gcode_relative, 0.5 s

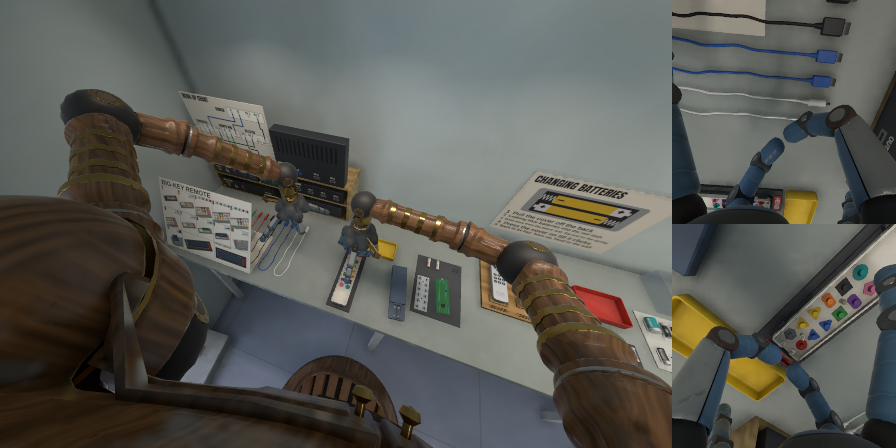R 576 109 57, -1 0 -100, 0 100 0, 15, tips 0 -17 163, 131 0 169, 0 18 164, -131 0 169. L 594 383 78, -1 0 -100, 64 77 -1, 7, tips 0 13 163, 146 0 158, 0 -13 163, -146 0 158. Base. Head 20 52. Camera 109 30 839, 58 21 -79, 34 -94 0

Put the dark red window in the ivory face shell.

T1 G91 G1 X-0.5 Y5.2 Z-12.6 A0.0 B0.0 C0.0 S0.2
T1 M100 (middle) -1.6 0.4 0.1
T2 G91 G1 X0.0 Y0.0 Z0.0 A0.0 B0.0 C0.0 S6.9
